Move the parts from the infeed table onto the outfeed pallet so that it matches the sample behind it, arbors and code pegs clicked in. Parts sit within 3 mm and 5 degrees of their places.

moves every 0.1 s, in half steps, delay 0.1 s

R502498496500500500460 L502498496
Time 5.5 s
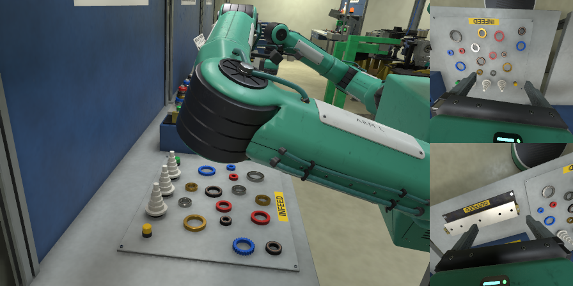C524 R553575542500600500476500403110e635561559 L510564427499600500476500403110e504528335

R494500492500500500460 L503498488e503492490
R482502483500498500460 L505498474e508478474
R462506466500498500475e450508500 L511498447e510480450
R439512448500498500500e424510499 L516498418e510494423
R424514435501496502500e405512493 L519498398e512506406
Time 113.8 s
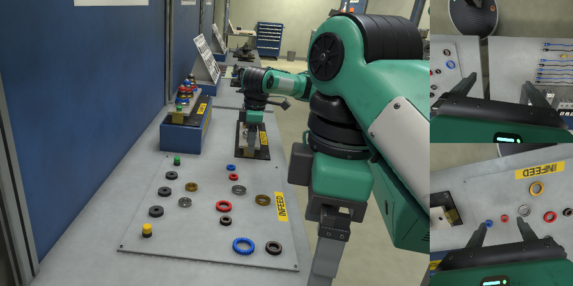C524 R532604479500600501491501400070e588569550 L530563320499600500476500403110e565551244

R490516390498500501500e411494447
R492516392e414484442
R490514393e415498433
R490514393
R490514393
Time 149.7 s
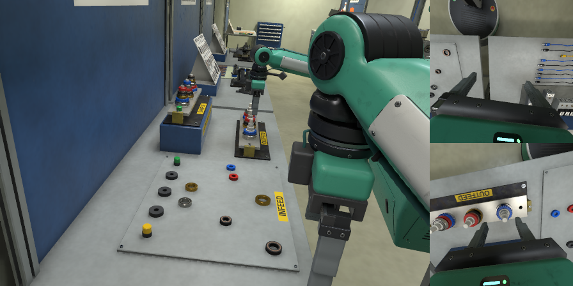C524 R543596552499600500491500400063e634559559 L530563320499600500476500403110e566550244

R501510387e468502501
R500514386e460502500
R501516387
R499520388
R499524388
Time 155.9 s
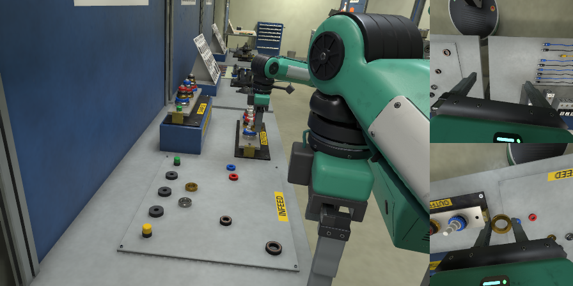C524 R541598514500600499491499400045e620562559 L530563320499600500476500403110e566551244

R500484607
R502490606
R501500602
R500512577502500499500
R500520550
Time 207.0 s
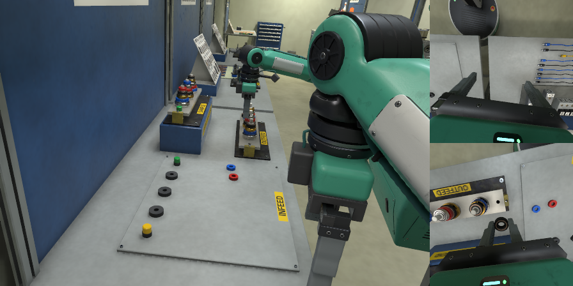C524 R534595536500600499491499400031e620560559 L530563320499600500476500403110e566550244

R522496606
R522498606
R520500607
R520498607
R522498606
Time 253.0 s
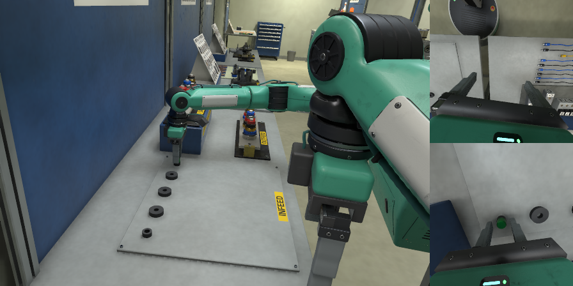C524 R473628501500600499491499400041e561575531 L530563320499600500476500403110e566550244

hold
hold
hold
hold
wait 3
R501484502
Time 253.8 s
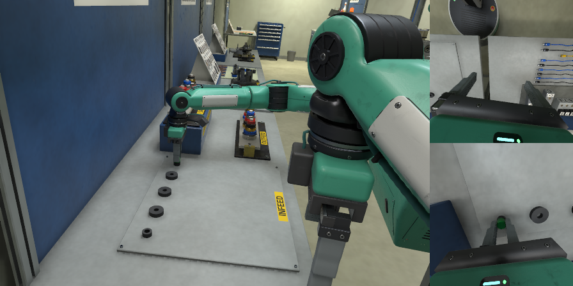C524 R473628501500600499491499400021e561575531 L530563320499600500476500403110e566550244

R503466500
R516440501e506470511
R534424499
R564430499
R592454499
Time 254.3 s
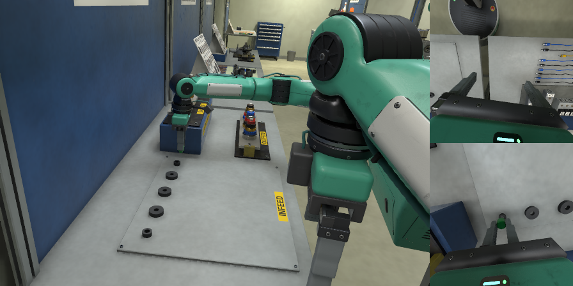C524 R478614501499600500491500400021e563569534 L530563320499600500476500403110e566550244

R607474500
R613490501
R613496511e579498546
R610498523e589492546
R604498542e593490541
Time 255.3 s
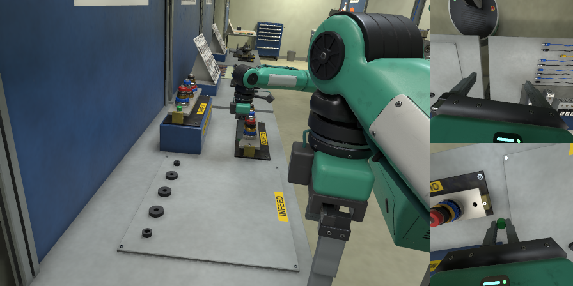C524 R528610518500600499491499400021e612565558 L530563320499600500476500403110e566550244

R547510567
R533516545
R519518526
R508516511
R504510502
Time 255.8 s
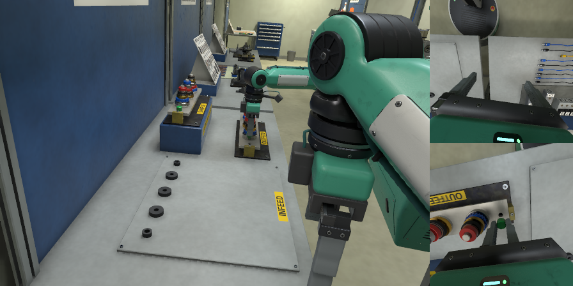C524 R539613534500600500491500400021e628562559 L530563320499600500476500403110e566550244

hold
hold
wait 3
R500498497
hold
hold
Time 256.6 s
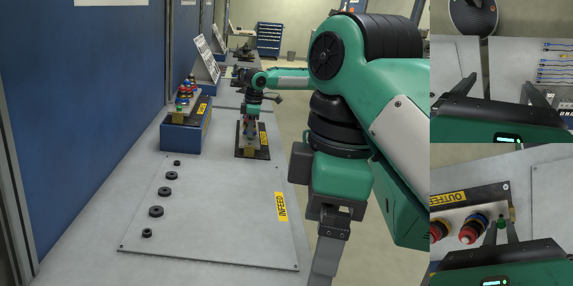C524 R539615534500600500491500400021e628563559 L530563320499600500476500403110e566550244

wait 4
R502500499
R504504499
R507508500
R509508498
R506508498
R504510499
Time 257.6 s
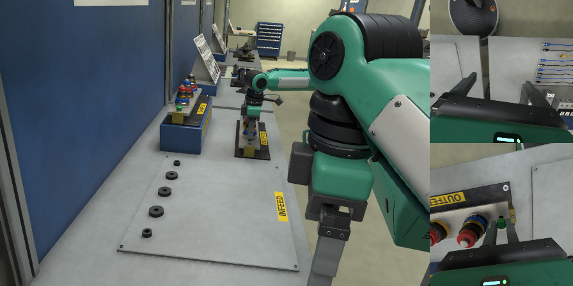C524 R540616534500600500491500400021e629563559 L530563320499600500476500403110e566550244

R502512499
R502510499
R502510499
R503510500
R502510499
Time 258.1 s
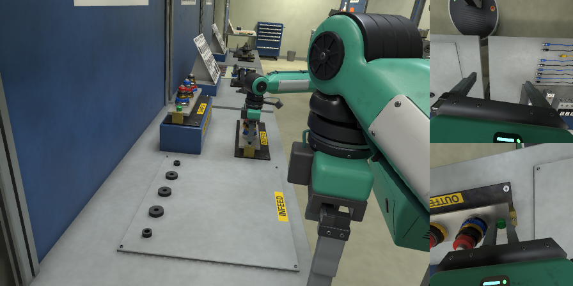C524 R540619534500600500491500400021e629563559 L530563320499600500476500403110e566550244

R502512499
R502516499
R502518499
R502520499
R500500500500500500500
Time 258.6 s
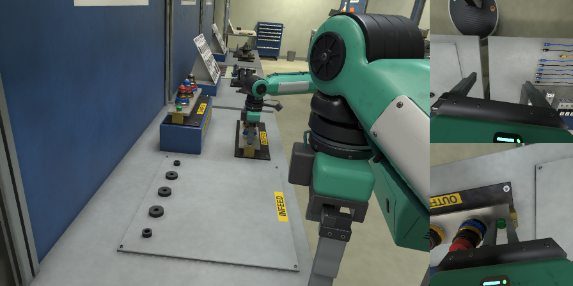C524 R540621534500600500491500400021e629564559 L530563320499600500476500403110e566550244

R502498499
hold
hold
hold
hold
R502496499
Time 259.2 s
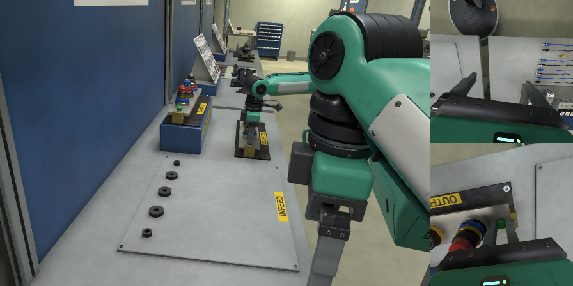C524 R540621534500600500491500400021e629564559 L530563320499600500476500403110e566550244

R502494499
hold
hold
hold
R502498499
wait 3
R502498499500500500514
R502498499500500500510
hold
hold
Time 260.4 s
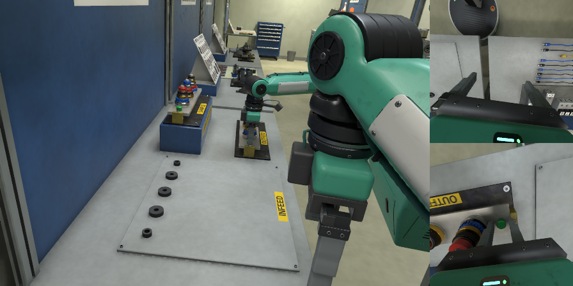C524 R540621534500600500491500400034e629564559 L530563320499600500476500403110e566550244

R502492499
R502476499
R502454499
R503424500
R503402500
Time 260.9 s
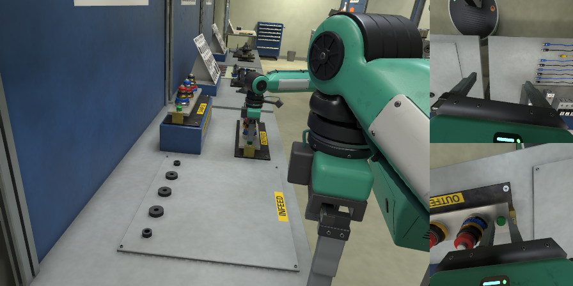C524 R540616534500600500491500400031e629563559 L530563320499600500476500403110e566550244

R506392501
R518394504
R542406509
R560424513
R560448513
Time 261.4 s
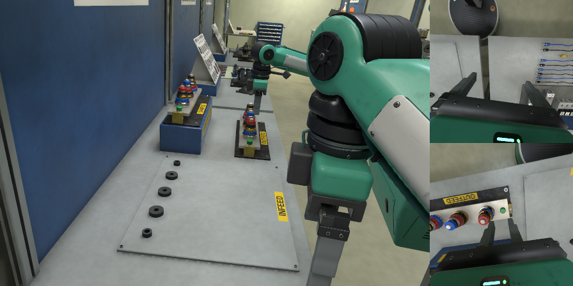C524 R544589535500600500491500400031e631559559 L530563320500600500476500403110e566550244

R547468510500500500540
R530482507499500498540
R518490504499500498539
hold
hold
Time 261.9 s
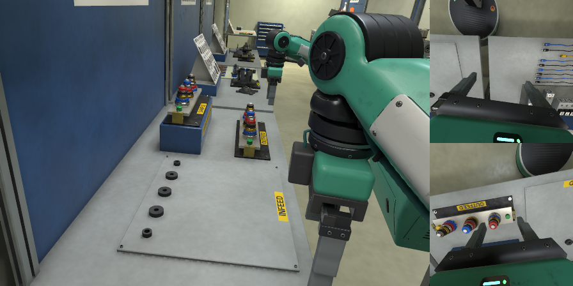C524 R555581538500600500491500400080e640556559 L530563320499600500476500403110e566550244

R502498499
hold
hold
hold
hold
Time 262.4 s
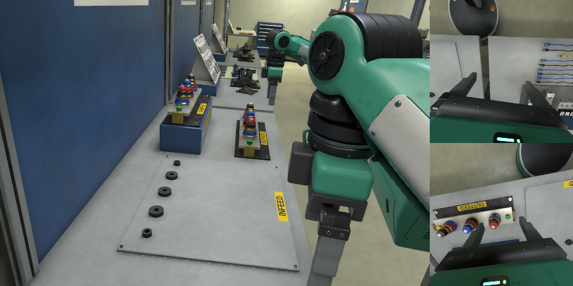C524 R555581538500600500491500400080e640556559 L530563320499600500476500403110e566550244

hold
hold
hold
hold
hold
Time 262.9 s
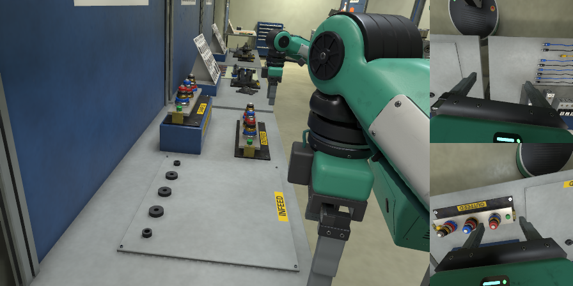C524 R555581538500600500491500400080e640556559 L530563320499600500476500403110e566550244

done
